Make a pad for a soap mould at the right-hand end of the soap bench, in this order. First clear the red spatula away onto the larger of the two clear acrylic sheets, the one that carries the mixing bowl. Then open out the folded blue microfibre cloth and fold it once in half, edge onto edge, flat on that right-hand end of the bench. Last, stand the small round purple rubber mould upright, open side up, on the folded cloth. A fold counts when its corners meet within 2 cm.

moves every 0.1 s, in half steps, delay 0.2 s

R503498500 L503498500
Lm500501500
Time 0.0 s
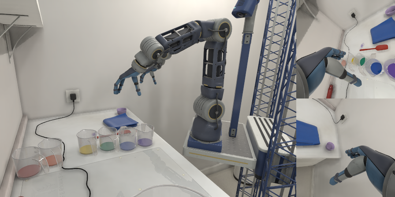C515 R503567578500600500405500532081t513490603i518589604m503590605r489590602e599488548 L482555460500600500595500468081t513510603i518411604m503411605r489410602e577488482

Li498500500m500516499r500509501
Li496500500m500537488r500536496
Li496500500m501547468r502554473
Li497500500m502535463r502544457
Lr502520462
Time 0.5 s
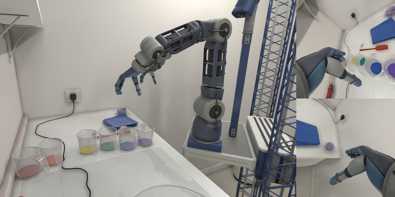C515 R503567578500600500405500532081t513490603i518589604m503590605r489590602e599488548 L482555460500600500595500468065t513510603i514411604m504455584r490457588e577488482

hold
Lm500501494r500501494
Lm500500496r500499496
hold
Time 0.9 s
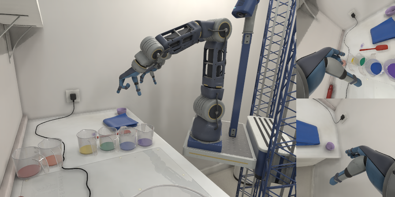C515 R503567578500600500405500532081t513490603i518589604m503590605r489590602e599488548 L482555460500600500595500468061t513511603i513411604m505464566r491467559e577488482

Ri501500500r500491501
Rm501500500r500464495
Ri502500500m502500500r502446473
Rr502457456
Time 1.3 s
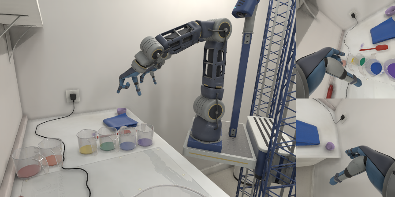C515 R503567578500600500405500532081t513490603i519589604m504590605r489565601e599488548 L482555460500600500595500468061t513511603i513411604m505464563r491466556e577488482

Rr502481461
Rr501497479
hold
Rr500500497 Lt500499500i500501500
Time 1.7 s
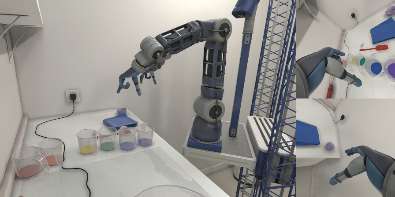C515 R503567578500600500405500532081t513489603i520589604m505590605r491534558e599488548 L482555460500600500595500468061t513511603i513411604m505464563r491466556e577488482

L498506507500506500500t500492501i500509500
L488518520500514500500t500488496i500514493
L479530535499522498500t500485490i500515487
L471540547499530498500t500487487i500511488
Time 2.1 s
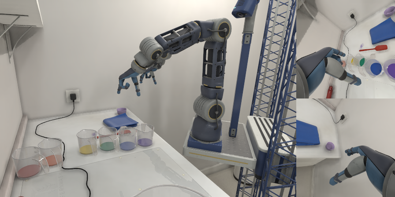C515 R503567578500600500405500532081t513489603i520589604m505590605r492534555e599488548 L480557463500600500593500463048t513503604i513421603m505464563r491466556e575488482

L468546552499534498500t500490490i500510493
L468546555499536498500t501489495i501510498
L468546555499536498500t501491498i501505500
L468546552499536498500t500495499i500504500
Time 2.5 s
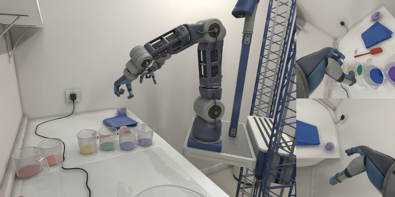C515 R503567578500600500405500532081t513489603i520589604m505590605r492534555e599488548 L473567474502600498581497441025t513488591i513436591m505464563r491466556e564490480

L471548553499536498500i500502500
L472550548497534500500
L476554543497532500500t500499500
L478558539500528500500t500501500i500502500m500500499
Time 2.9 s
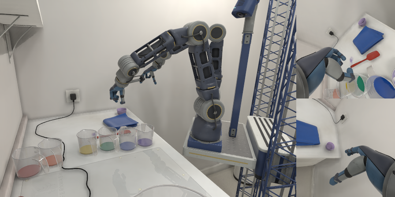C515 R503567578500600500405500532081t513489603i520589604m505590605r492534555e599488548 L466578485503600496562495422018t513482590i514440591m505464563r491466556e550493478

L479570535500520500500t501497499i501505498m500500498r500500498
L480582532500514500500t501499500i500499500m500500499r500501500
L486590527500512500500
L489588522500512500500i499497501m500500501r500500501
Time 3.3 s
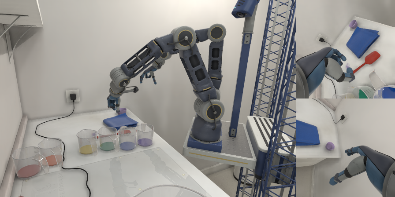C515 R503567578500600500405500532081t513489603i520589604m505590605r492534555e599488548 L461597494503600495547495412016t514481590i514442591m505464561r491466555e536499477

L491572515500508500500
L495550509498506501500
L499528506
hold
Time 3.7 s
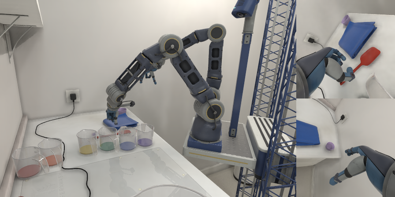C515 R503567578500600500405500532081t513489603i520589604m505590605r492534555e599488548 L459611497502600494542494409017t514481590i514440591m505464562r491466556e525506475

hold
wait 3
L503496500
hold
hold
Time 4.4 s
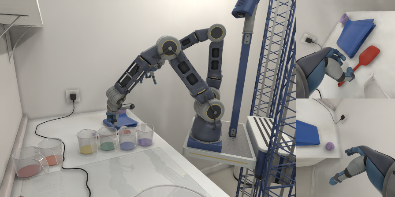C515 R503567578500600500405500532081t513489603i520589604m505590605r492534555e599488548 L459612497502600494542494409017t514481590i514440591m505464562r491466556e524507475

L502502499
L503514497
L503530497
L503540500
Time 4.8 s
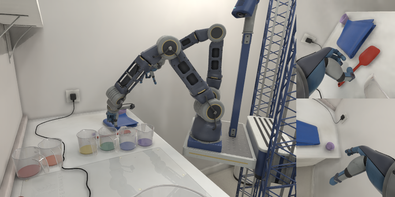C515 R503567578500600500405500532081t513489603i520589604m505590605r492534555e599488548 L459612497502600494542494409017t514481590i514440591m505464562r491466556e523507475

L503542500
L502534499
L502524499
L503520500
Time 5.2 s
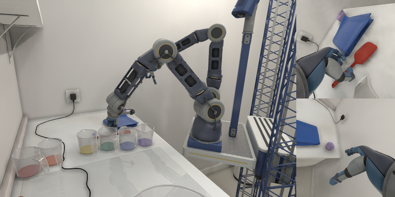C515 R503567578500600500405500532081t513489603i520589604m505590605r492534555e599488548 L459622497502600494542494409017t514481590i514440591m505464562r491466556e518512472

L503518500
hold
L502502499
hold
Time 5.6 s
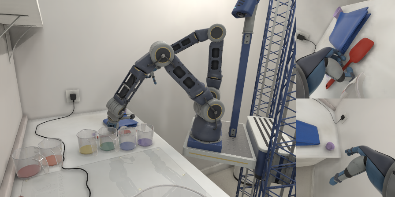C515 R503567578500600500405500532081t513489603i520589604m505590605r492534555e599488548 L459625497502600495542494409016t514481590i514441591m505464562r491466556e517514471

hold
Lt500495500i500504501
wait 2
Lt500498500i500504501
Li500504501
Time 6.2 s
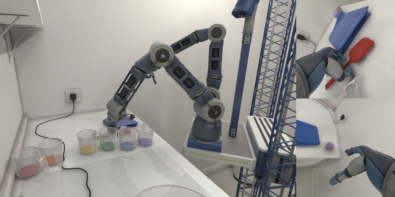C515 R503567578500600500405500532081t513489603i520589604m505590605r492534555e599488548 L459626497502600495542494409010t514477590i514444591m505464562r491466556e517514471

Lt500498500i500504501
Lt500497500i500504501
Lt500497500i500504500
Lt500497500i500504500
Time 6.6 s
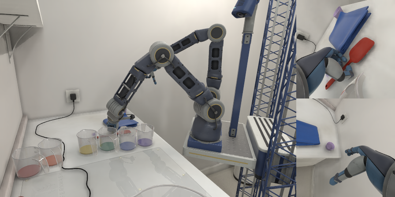C515 R503567578500600500405500532081t513489603i520589604m505590605r492534555e599488548 L459625497502600495542494409007t514475590i515448591m505464562r491466556e517514471

Lt500502500i500504500
Li500504501
Lt500498499i500502500r500500499
Lt501494498i501503498m500500498r500500497
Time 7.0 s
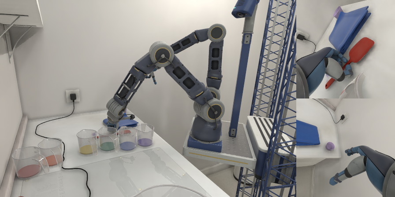C515 R503567578500600500405500532081t513489603i520589604m505590605r492534555e599488548 L459625497502600495542494409004t514475591i515452591m505464562r491466556e517514471

Li501504498m500500497
Li501503498
Lt500495498i500504498m500500497r500500498
Lt500494498i500505498r500500498
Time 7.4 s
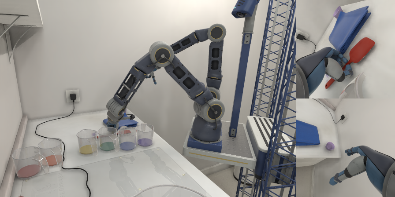C515 R503567578500600500405500532081t513489603i520589604m505590605r492534555e599488548 L459626497502600494542494409003t515473590i516453591m505464560r491466553e517514471

Lm500500497r500500498
Lt501493497i501506497r500500498
L502500499
R502492499 L502494499t501491496i501508496m500500498r500499498
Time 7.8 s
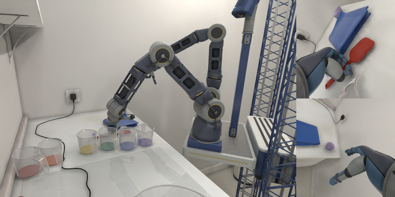C515 R503567578500600500405500532081t513489603i520589604m505590605r492534555e599488548 L459625497502600494542494409002t514473590i515453591m505463557r491466551e517514471

R502484499e500484500 L502486499e497486503
R503472500e498470501 L502472499e497474503
R503464500e498462501 L502462499m500499498r500499498e497464500
R503456500e500460500 L503454500e501460502
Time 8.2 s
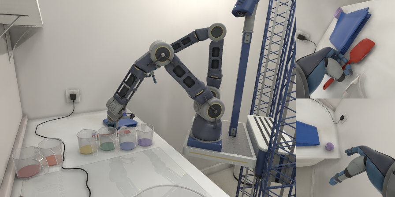C515 R503564578500600500405500532081t513489603i520589604m505590605r492534555e599485548 L459622497502600494542494409002t515472590i515453591m505463555r491465549e517511471

R503446500e503458497 L503446500e505454503
R503448500e503458497 L503448500e504454505
R502456499e500458500 L501454502e500458503
R502460499e498458501 L501458502e497462500
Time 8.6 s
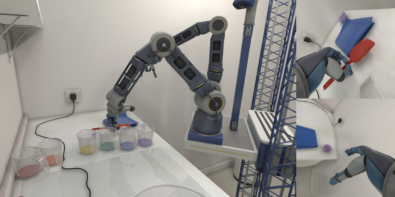C515 R503552578500600500405500532081t513489603i520589604m505590605r492534555e600476548 L459611497502600494542494409002t515472590i515453591m505462553r491464547e517501472

R503458500e498460501 L502458499e499460498
R503460500e498460501 L502460499e497462500
R502458499e500460500 L503458500e498462501
R502460499e498460501 L503460500e497462500
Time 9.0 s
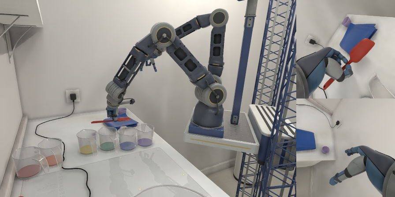C515 R503543578500600500405500532081t513489603i520589604m505590605r492534555e600467548 L459602497502600494542494409002t515472590i515453591m505462553r491464547e517492472

R503458500e500460500 L503458500e499460498
R503458500e500460500 L502456499e500460500
R503460500e500460500 L502458499e498462501
R504460499e500460500 L503460500e497462500
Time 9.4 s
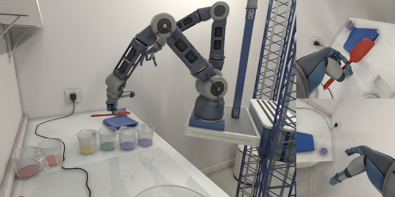C515 R503535578500600500405500532081t513489603i520589604m505590605r492534555e600458548 L459594497502600494542494409002t515472590i515453591m505462553r491464547e517483472

R503460500e497460500 L503460500e497462500
R503458500e498460501 L502458499e498460501
R502458499e498460501 L502456499e498460501
R502458499e500460500 L503456500e500460500
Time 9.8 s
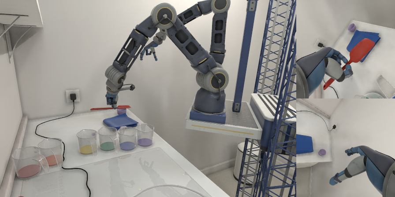C515 R503527578500600500405500532081t513489603i520589604m505590605r492534555e600449548 L459585497502600494542494409002t515472590i515453591m505462553r491464547e517474472

R503460500e497460500 L503460500e497462500
R503462500e497460500 L503462500e496464498
R503468500e496460501 L503466500e493466498
R503476497e494466502 L502476499e493474498
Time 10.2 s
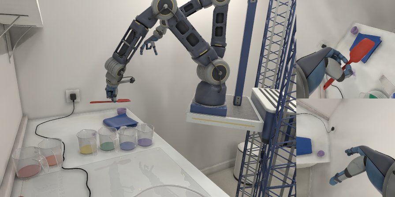C515 R503517578500600500405500532081t513489603i520589604m505590605r492534555e600440548 L459576497502600494542494409002t515472590i515453591m505462553r491464547e517465472

R503486497e498482501 L502488499e494488499
R503494500 Le499498498
L503496500
hold
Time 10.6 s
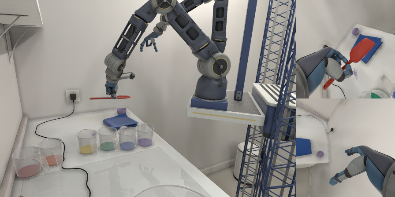C515 R503515578500600500405500532081t513489603i520589604m505590605r492534555e599436548 L459574497502600494542494409002t515472590i515453591m505462553r491464547e516462471

hold
R502500499 L505498496
R494512499501498502500 L510500481500492500500
R487530500503494500500 L520504461500482500500
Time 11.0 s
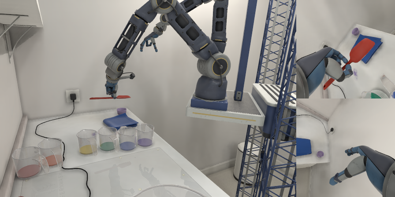C515 R503515578500600500405500532081t513489603i520589604m505590605r492534555e599436548 L459574497502600494542494409002t515472590i515453591m505462553r491464547e516462471

R477552501504490499500 L528508443500472500500
R468570503504486499500 L534510431500466500500
R463580502506484501500 L536512424500466500500
R460584502508484501500 L538514420500466500500
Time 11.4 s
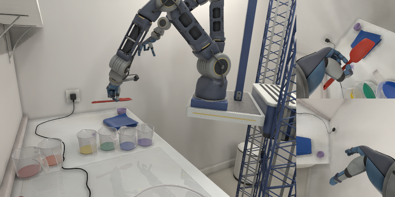C515 R497529579501600503403500524081t513489603i520589604m505590605r492534555e589437552 L465576483504600495561494421002t515472590i515453592m505462553r491464547e521460463

R460586502507484499500 L539514419502464499500
R460586502506484501500 L539516421502464499500e526502450
R460586502506484501500 L539518421500466500500e526504456
R460586502507482499500 L541518420498466501500e524504460
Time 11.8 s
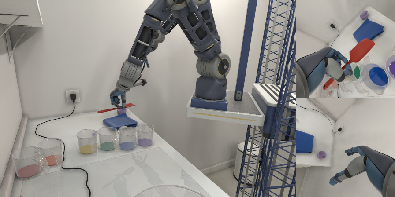C515 R487548580500600509401499511081t513489603i520589604m505590605r492534555e570442561 L473580466505600497580494440002t515472590i515453592m505462553r491464547e527460451

R460586502508482501500 L541520417500464500500
R460586502507484502500 L541522415500464500500
R459588500506484501500 L541522415500464500500
R462588500506484501500 L541522417500464500500
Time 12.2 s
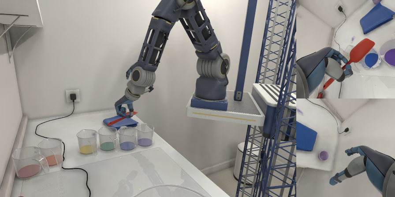C515 R479565580499599513400499500081t513489603i520589604m505590605r492534555e553453571 L481584449506600498592494461002t515472590i515453592m505462553r491464547e531461443

R462588498506486501500 L538528423500466500500e482516494
R461586496504490499500 L535534430499466498500e463526505
R459586495 L529544438497472500500e450540505
R461586493 L527558444498482501500e439558501
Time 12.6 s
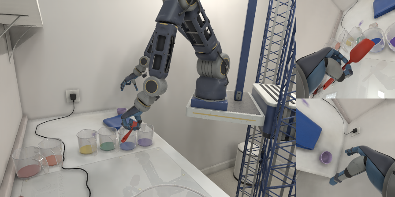C515 R468588580499598517401501489081t513489603i520589604m505590605r492534555e537469577 L490592431507600500599493489002t515472590i515453592m505462553r491464547e528465441

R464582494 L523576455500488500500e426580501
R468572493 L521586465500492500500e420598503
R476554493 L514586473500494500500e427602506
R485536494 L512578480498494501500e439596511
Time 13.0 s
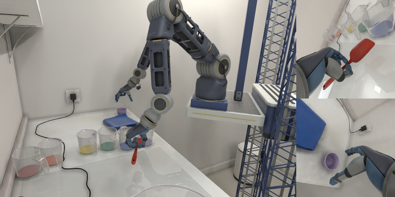C515 R460605578499598517401501489081t513489603i520589604m505590605r492534555e525485577 L494610421507600500600493498002t515472590i515453592m505462553r491464547e512482441

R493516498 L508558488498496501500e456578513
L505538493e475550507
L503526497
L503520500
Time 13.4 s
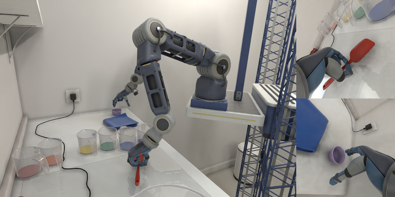C515 R458609578498598517401500489081t513489603i520589604m505590605r492534555e522490577 L495621419506600500600494500002t515472590i515453592m505462553r491464547e503498443

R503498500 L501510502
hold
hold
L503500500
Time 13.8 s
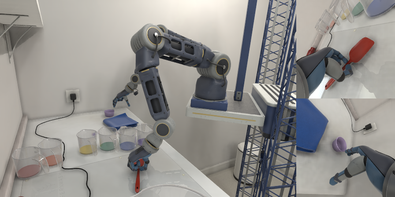C515 R458609578498598517401500489081t513489603i520589604m505590605r492534555e522490577 L495624419506600500600494500002t515472590i515453591m505462553r491464547e502501442

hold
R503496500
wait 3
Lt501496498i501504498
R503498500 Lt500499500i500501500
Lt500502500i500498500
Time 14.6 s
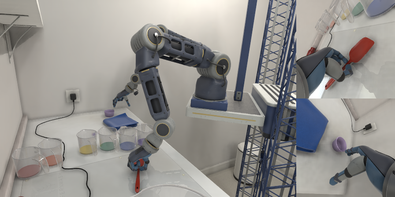C515 R459609578498598517401500489081t513489603i520589604m505590605r492534555e522490577 L495624419506600500600494500002t515472590i515453591m505462553r491464547e502501442

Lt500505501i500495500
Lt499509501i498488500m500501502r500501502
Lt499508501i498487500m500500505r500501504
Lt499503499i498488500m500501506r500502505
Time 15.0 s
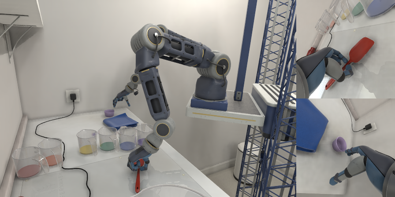C515 R459609578498598517401500489081t513489603i520589604m505590605r492534555e523490577 L495624419506600500600494500009t514477591i515448591m505463553r491465547e502501442

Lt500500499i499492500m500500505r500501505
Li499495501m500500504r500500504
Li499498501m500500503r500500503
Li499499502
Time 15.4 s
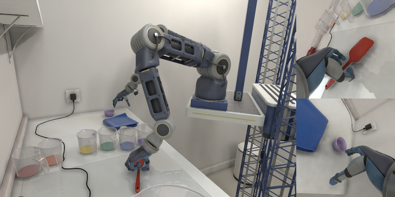C515 R459609578498598517401500489081t513489603i520589604m505590605r492534555e523490577 L495624419506600500600494500017t514481590i514438590m505463560r491466553e502501442

Li499500502
Li500500502
R493498495 L503496500t498509501i498490501
R479498487 L503486500i498488500
R461498478 L501474502i498488500
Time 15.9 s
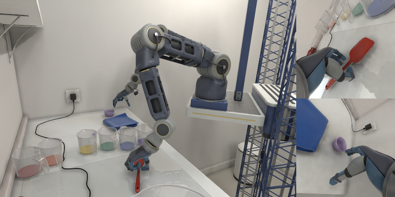C515 R458609577498598517401500489081t513489603i520589604m505590605r492534555e522490576 L495623419506600500600494500020t514482591i513437592m505464562r491466555e502501442

R442498470 L503462500i500499500
R432502465 L503452500i500504500
R435510465 L503446503i501505500
R450516474 L503436510t501500499e522436518
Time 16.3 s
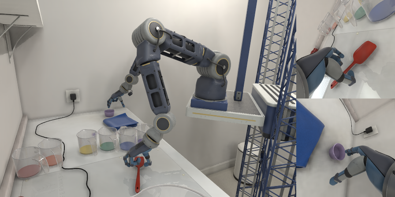C515 R446609571499598517401501489081t513489603i520589604m505590605r492534555e517495567 L495616419506600500600494500031t512489591i512429592m505464562r491466555e504494444

R473522486 L508422519e532422526
R492526496 L511416522e535418533
R500530500 L511420522e538424534
R501526502 L508434519
